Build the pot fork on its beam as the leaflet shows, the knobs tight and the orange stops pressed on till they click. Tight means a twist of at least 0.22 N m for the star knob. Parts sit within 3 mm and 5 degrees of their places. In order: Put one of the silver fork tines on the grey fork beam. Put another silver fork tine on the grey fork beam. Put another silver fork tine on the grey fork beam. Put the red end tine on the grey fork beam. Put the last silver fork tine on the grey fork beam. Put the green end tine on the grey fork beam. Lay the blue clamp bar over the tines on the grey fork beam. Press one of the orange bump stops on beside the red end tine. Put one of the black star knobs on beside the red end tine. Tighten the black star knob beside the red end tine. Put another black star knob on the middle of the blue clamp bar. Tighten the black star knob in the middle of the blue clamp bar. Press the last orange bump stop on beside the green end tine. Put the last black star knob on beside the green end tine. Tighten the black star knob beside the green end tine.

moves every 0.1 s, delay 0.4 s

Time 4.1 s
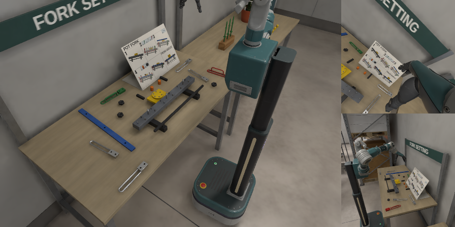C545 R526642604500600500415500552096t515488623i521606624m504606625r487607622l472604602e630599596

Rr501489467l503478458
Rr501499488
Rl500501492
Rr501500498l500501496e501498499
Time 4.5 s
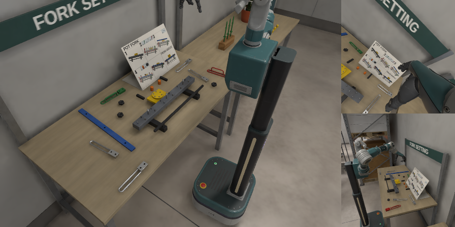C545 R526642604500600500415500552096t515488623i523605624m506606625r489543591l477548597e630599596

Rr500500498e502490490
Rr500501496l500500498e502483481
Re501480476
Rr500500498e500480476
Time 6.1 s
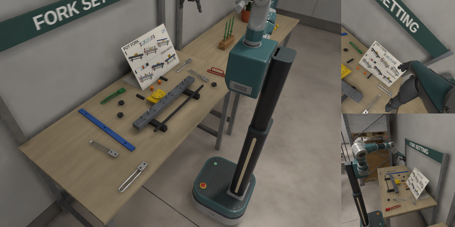C545 R526642605500600500415500552096t515488623i524605624m506606625r490540566l478539559e629588584

R533510527502495494500e521518510
R537515529502493493500e524522511
R541521529501491492500e525526512
R544528528500489491500e525531513
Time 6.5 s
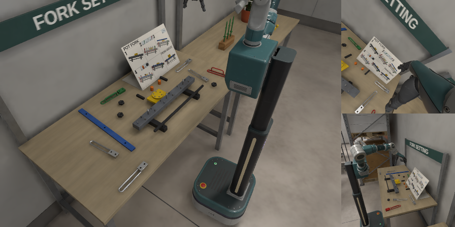C545 R533643612503600502413502550096t515488623i524605624m506606625r490540566l478539559e634591585

R544534526499486491500e525535515
R542541521498483491500e523539516
R539547515497479491500
R535553509495475491500
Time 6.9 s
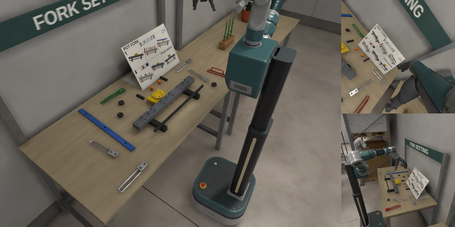C545 R550651625513599504409510540096t515488623i524605624m506606625r490540566l478539559e643600589

R528557503494471491500e509547519
R520560497494467492500e504549520
R512560491493463494500e497549521
R504559485492461497500e491547520
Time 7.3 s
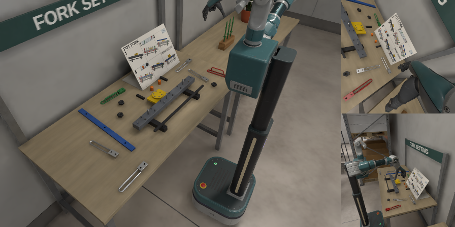C545 R568669634524597506404523513096t515488623i524605624m506606625r490540566l478539559e653616596

R498556481492458498500e485547520
R492552477492456500500e479543520
R487546475492456502500
R485541473492456503500
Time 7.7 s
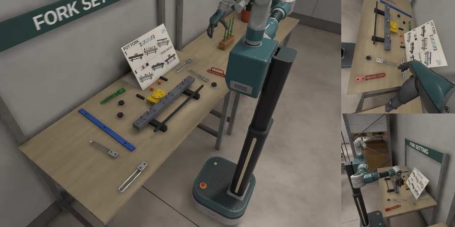C545 R576695632529595509412531463096t515488623i524605624m506606625r490540566l478539559e655636604

R484536473492456503500e470531515
R483531473492457503500e467522514
R482524475493460504500e466516512
R485520477493463503500e469515509
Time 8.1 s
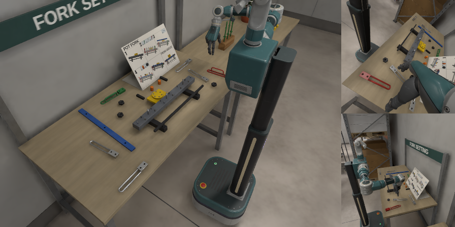C545 R571717623521597514453523415096t515488623i524605624m506606625r490540566l478539559e647654612

R488517479493466503500e471511507
R489513482493469502500e473507506
R490509485494473501500e475505505
R492507488495478501500e478503504
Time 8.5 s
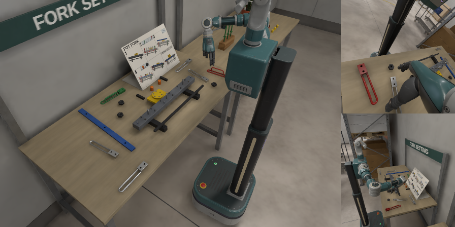C545 R564729613507599512511511401096t515488623i524605624m506606625r490540566l478539559e633665618

R494505490496483501500e483500503
R496503492497487500500
R498501495498492500500
hold
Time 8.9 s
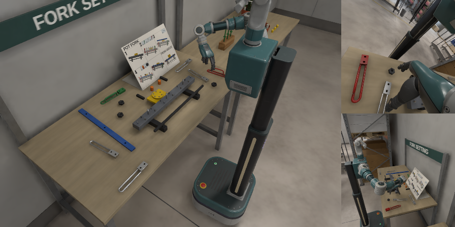C545 R559735606501600504551503414096t515488623i524605624m506606625r490540566l478539559e621668620

hold
hold
hold
R500499497
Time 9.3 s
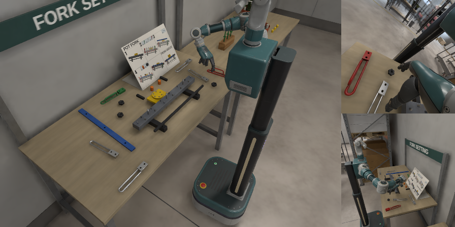C545 R557736603500600500565500424096t515488623i524605624m506606625r490540566l478539559e615669621

R501499497
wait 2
R500501498i500498501
R500509498t500505501i500494501m500495500
R500518498501499500500t500507501i500492501m500492500
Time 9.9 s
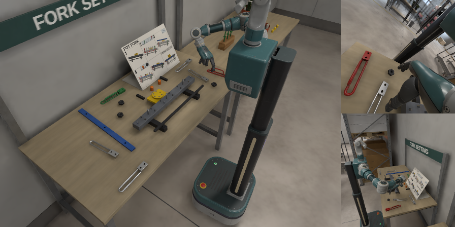C545 R557736603500600500565500424096t515488623i524605624m506606625r490540566l478539559e615669621

R500523499t500508501i500492500m500488500
R501524499t500508500i500494500m500488500
R501523498t500511500i500491500m500488500
R500520498t500506501i500497500m500498500
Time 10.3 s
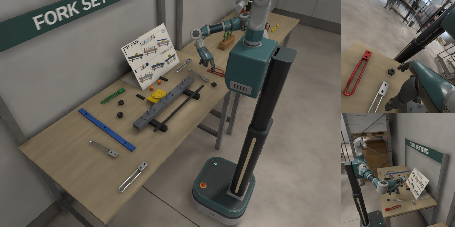C545 R557739603500600500565500424096t515491624i524601626m506603625r490540566l478539559e615670621

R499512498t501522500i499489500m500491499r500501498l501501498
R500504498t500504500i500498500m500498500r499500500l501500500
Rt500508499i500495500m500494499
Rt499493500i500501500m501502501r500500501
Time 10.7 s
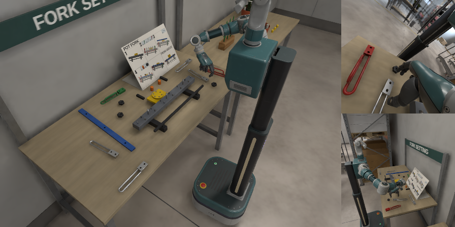C545 R557749603500600500565500424072t515502624i524591626m506589625r490540566l478539559e613673621

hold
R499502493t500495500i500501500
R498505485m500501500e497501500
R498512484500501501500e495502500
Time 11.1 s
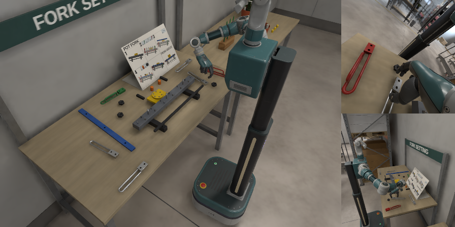C545 R557751603500600500565500424058t515512625i524586626m506584625r490540566l479539559e612675620

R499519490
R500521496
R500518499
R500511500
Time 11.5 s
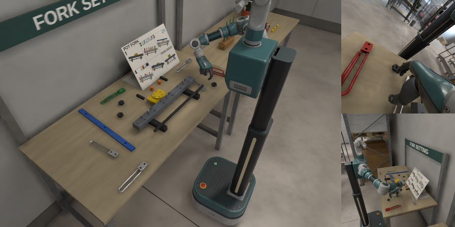C545 R556753599500600500565500424064t515507625i523586626m507587626r490540566l479539559e612675620

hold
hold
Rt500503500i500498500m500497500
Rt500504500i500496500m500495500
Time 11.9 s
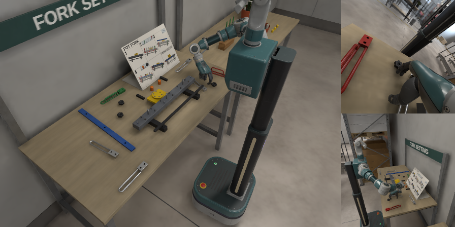C545 R556761598500600500564500424064t515507625i524586626m507587626r490540566l479539559e609678620

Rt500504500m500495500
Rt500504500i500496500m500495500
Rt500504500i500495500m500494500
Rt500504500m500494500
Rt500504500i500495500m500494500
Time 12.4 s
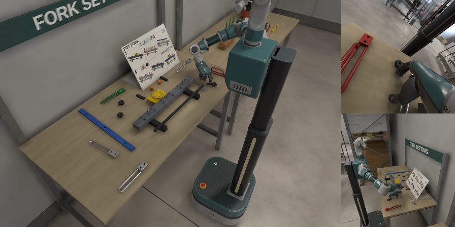C545 R556761598499600500565501424059t515510625i523584626m507583626r490540566l479539559e609678620

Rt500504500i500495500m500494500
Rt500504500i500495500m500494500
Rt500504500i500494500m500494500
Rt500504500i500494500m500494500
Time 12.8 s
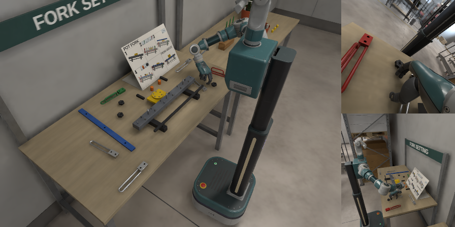C545 R556761598499600500565501424048t515514625i523578626m506576626r490540566l479539559e609678620

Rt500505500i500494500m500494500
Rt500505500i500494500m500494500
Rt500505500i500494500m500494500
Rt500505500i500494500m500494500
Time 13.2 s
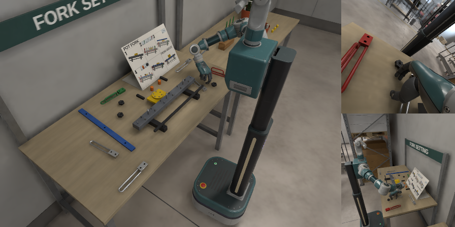C545 R556761598499600500565501424037t515519625i523572626m506569626r490540566l479539559e609678620

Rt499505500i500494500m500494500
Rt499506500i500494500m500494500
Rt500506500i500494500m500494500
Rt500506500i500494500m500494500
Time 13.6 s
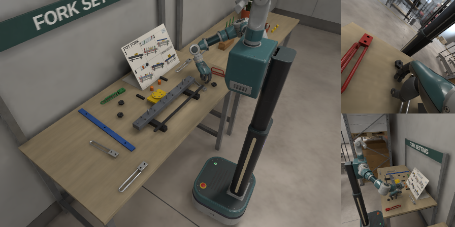C545 R556761598499600500565501424023t516524625i523564626m506562626r490540566l479539559e609678620

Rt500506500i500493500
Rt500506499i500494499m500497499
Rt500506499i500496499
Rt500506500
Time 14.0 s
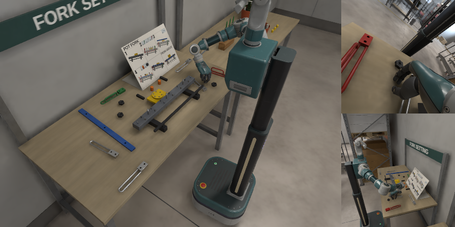C545 R556761598499600500565501424009t515531625i524557626m506554626r490540566l479539559e609678620

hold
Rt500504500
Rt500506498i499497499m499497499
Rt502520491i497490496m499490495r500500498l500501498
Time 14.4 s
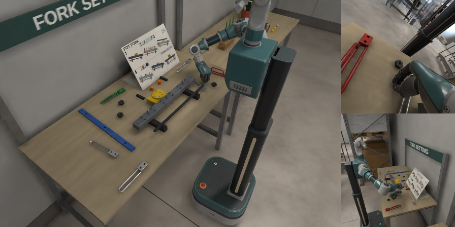C545 R556761598499600500565501424000t515538624i524550625m506550625r490540566l479539559e609678620

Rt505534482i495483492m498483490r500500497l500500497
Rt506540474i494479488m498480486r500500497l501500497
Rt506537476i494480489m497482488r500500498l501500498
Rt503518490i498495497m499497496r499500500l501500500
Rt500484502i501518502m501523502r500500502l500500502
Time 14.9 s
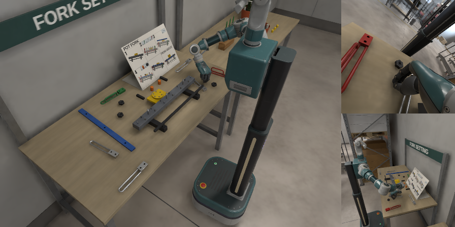C545 R556761598499600500565501424000t515542624i523550625m506550625r490540566l479539559e609678620

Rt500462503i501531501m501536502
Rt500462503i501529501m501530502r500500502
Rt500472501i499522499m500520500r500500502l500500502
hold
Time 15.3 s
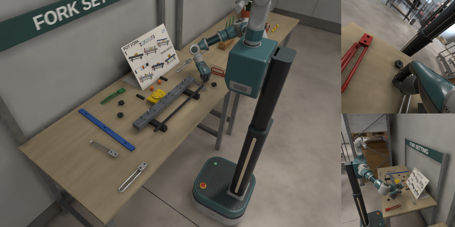C545 R556761598499600500565501424000t515547622i524550625m506548624r490540563l479539556e609678620

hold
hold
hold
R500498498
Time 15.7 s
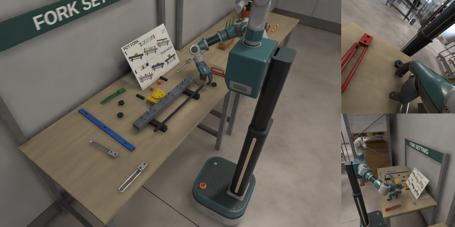C545 R556761598499600500565501424055t515511625i525582626m506582626r490540565l479539558e609678620

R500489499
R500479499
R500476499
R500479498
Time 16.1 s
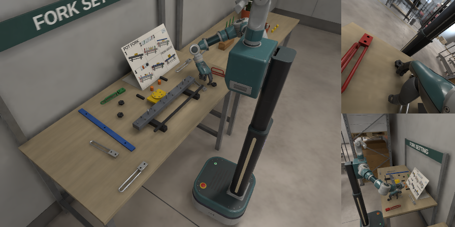C545 R556761598499600500565501424064t515507625i524586626m506586625r490540566l479539560e609678620

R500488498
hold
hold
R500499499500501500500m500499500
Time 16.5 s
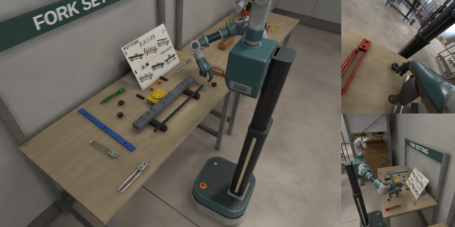C545 R556753598499600500565501424064t515507625i524586626m506586625r490540566l479539560e611676620

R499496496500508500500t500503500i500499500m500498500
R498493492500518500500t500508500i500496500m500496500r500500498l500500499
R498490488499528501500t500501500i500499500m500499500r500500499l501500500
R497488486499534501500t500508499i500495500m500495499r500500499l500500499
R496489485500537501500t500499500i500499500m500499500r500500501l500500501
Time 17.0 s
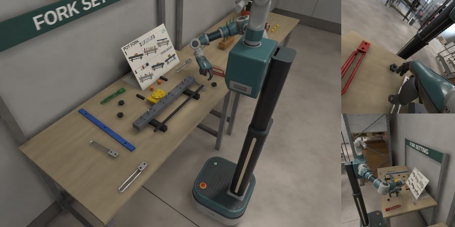C545 R556751598499600500563501423064t515507625i524586626m506586626r490540566l479539560e612675621

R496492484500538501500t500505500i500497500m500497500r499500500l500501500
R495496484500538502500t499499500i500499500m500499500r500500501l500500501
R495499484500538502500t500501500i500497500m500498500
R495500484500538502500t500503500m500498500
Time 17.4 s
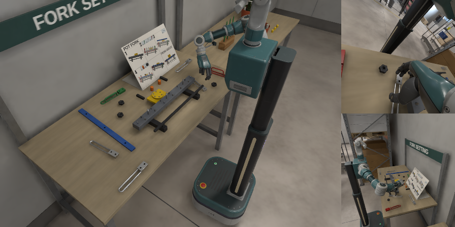C545 R554747593499600500526500403054t515513624i524582626m506582625r490540565l479539559e619672620

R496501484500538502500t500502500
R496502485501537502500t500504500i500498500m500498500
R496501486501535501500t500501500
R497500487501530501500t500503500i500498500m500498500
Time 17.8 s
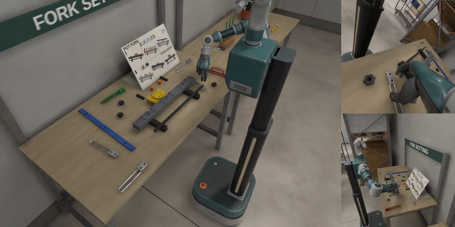C545 R552746587498600501471501404051t515514625i524580626m506580625r490540566l478539560e631668618

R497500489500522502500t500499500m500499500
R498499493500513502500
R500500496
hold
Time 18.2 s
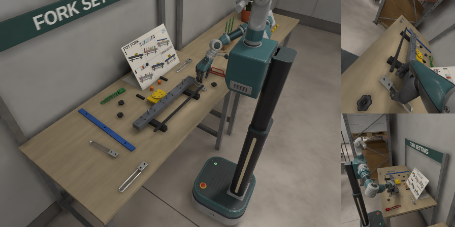C545 R551747582498600504427501432046t515517625i524578626m506578625r490540566l478539560e639665616

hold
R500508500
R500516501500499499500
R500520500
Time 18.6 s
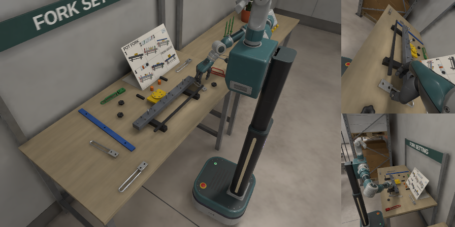C545 R550747580497600504417500445046t515516625i524577626m506577625r490540566l478539560e641664615

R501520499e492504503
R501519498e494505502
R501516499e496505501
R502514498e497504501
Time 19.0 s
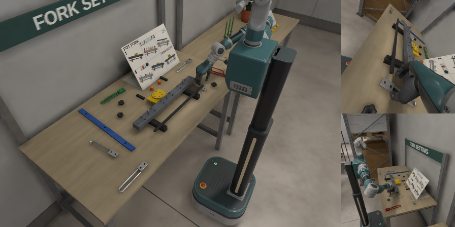C545 R550751581498600504417500444046t515516625i524577626m506577625r490540566l478539560e639665615

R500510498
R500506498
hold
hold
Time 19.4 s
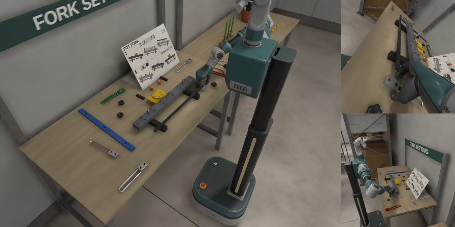C545 R550759581498600504417500444046t515516625i524577626m506577625r490540566l478539560e637668616

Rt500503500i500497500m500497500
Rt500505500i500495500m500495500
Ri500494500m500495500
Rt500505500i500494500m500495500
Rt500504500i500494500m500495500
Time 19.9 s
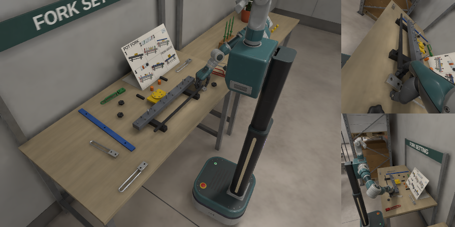C545 R550761581498600504417500444046t515516625i524577626m506577625r490540566l478539560e635669616

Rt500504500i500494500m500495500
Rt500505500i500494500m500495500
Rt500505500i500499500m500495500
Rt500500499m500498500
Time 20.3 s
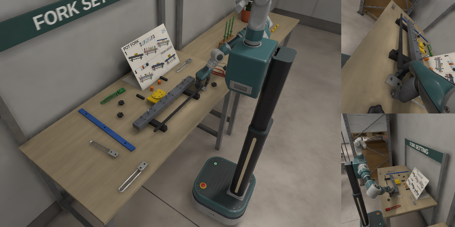C545 R550761581498600504417500444033t515522625i524570626m506571625r490540566l478539560e635669616

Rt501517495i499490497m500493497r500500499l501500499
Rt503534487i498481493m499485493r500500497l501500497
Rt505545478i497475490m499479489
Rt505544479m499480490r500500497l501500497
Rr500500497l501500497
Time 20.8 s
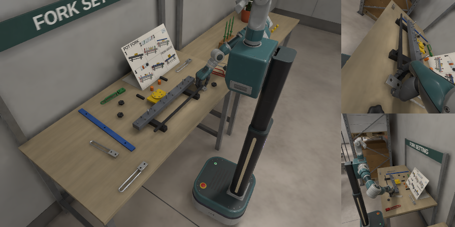C545 R550761581498600504417500444028t515524625i524567626m506566626r490540566l478539560e635669616

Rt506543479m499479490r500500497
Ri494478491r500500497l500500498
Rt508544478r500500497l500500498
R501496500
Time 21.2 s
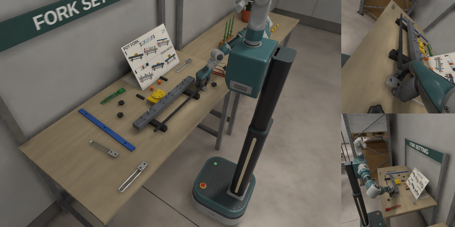C545 R550761581498600504417500444023t515526624i526564625m506565625r490540563l479539557e635669616

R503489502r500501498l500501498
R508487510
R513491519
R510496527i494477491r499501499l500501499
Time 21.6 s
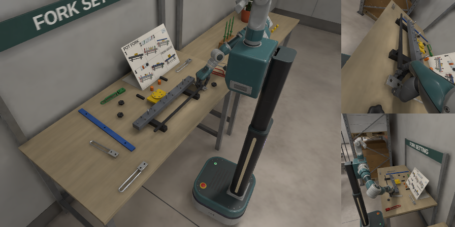C545 R550761581498600504417500444023t514526624i526564625m506565625r491540560l479539554e635669616

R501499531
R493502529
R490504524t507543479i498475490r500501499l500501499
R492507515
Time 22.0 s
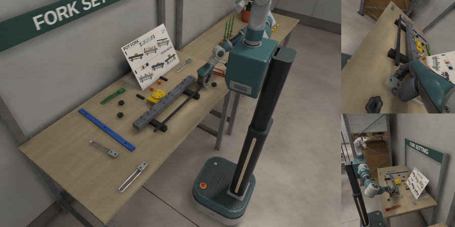C545 R554757585498600504417500444023t514526624i526564625m506565625r491541558l479540552e640665615

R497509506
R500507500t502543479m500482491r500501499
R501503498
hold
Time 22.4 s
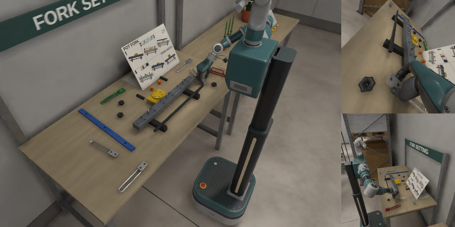C545 R552758598498600504417500444023t517527624i521566626m505564625r490541557l478541551e639665615

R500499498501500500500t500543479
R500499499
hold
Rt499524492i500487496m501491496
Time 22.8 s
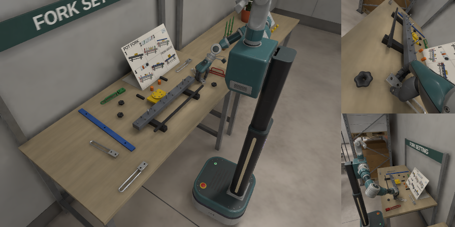C545 R551761600498600504417500444023t520527624i520566626m505563624r490542556l478542551e638666616

Rt501500500i500500501m500499500
Rt501499500i500501500m500501500
Rt501499500i499501500m499501500
Rt500499499i499502499m500502499
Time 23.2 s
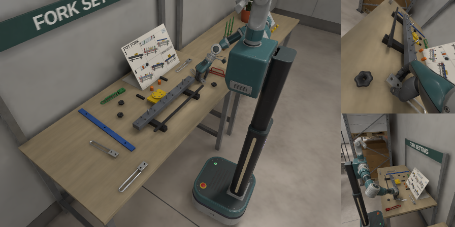C545 R551761600498600504417501444023t518527624i520566626m505563624r490543556l478542550e638666616

Rt500498500i499503500m500502500
Rt498493500i501508500m501508500r500500503l500499503
Rt497492500i503509500m501510501r500499503
Rt497494500i503506499m501509500r500498507l501498506
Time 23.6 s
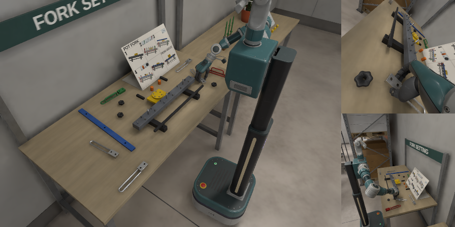C545 R551761600498600505417501444028t519524624i520568626m504565625r490543556l478542550e638666616

R500500498t498498500i503502499r500499504l500499503
Rr500499503
Ri501500500r500500502l500500502
Rt499500500
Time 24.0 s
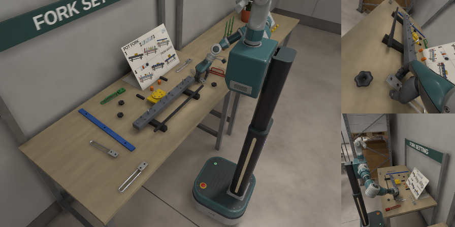C545 R551761600498600505417501444043t517517624i521576626m505574625r490542558l478541553e638666616

Rr500500502
Rr500500502l500500502
hold
Rr500500502
R500494498500497500500l501499501
R500485498500492500500
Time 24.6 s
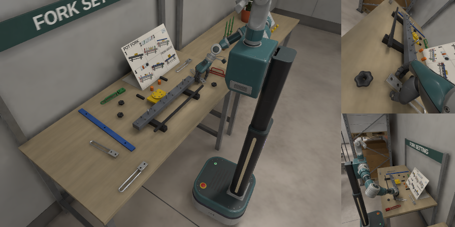C545 R551761600498600505417501444046t515516624i524577625m506577625r490541564l478540558e638666616

R500474498499484500500
R500465498499476499500
R500465498499470499500t500499500i500502500m501502500
R500472498499466499500
R500483498499464499500t500497500i500503500m500503500
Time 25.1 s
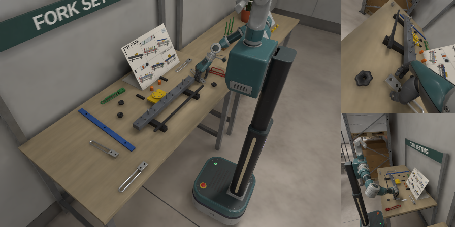C545 R551759600497600504420501440046t515516624i524577625m506577625r490541566l479539560e638666616

R500494498499463498500
R500503497500463498500t500496500i500504500m500504500e467512508
R501509497500463498500
R501512497500463498500t500495500i500505500m500505500
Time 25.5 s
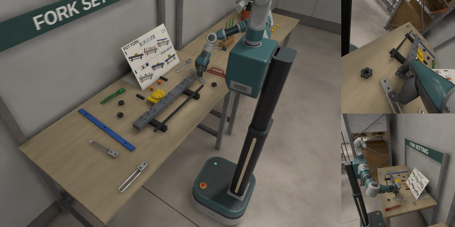C545 R551745600497600502451500413048t515515624i524578625m506579625r490541566l479539560e636665617

R501513496500464498500
R501511497501468498500t500496500i500503500m500503500
R501508497501475499500
R501505498501484499500
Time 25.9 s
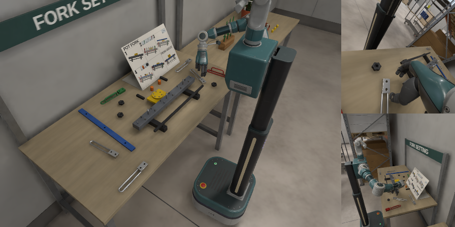C545 R551745599498600500503500400055t515512624i524582625m506582625r490541566l479539560e623670620

hold
hold
R500499498500500500500
hold
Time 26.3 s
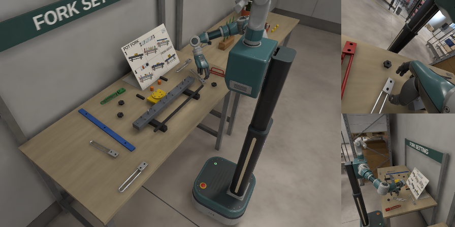C545 R552750598500600500547500412063t515507624i524586625m506586625r490541566l479539560e612675620

R500503499500503500500
R501510500500509501500e504499500
R502517500500510501500
R502519499
